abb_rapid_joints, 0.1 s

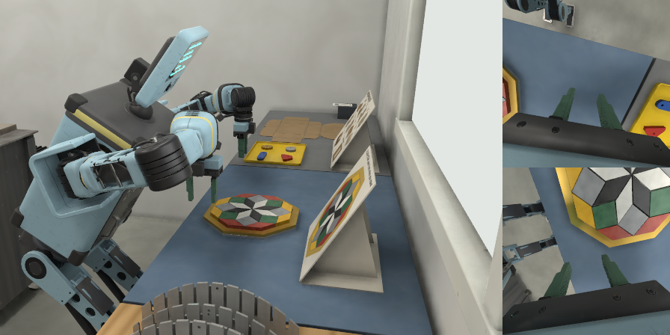R joints 142 31 -88 129 -69 89 8, 346 -91 959, 0 0 -100, 100 -1 0, 56. L joints 133 80 -80 129 105 -104 51, 369 364 957, 0 0 -100, 1 100 0, 41. Torso joints 329. Base. Camera 704 -1259 1464, -17 93 -32, 98 19 1
T_ROB_R: MoveAbsJ [141.7,31.1,-87.9,128.7,-69.4,89.2,8.2], vmax, fine, tool0;
T_ROB_R: g_MoveTo 56.3;
T_ROB_L: MoveAbsJ [132.6,80.2,-79.9,129.3,104.5,-104.5,50.6], vmax, fine, tool0;
T_ROB_L: g_MoveTo 41.5;
Set_torso [329.1];
Set_base [0.0,0.0,0.0];

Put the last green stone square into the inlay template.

Stop;
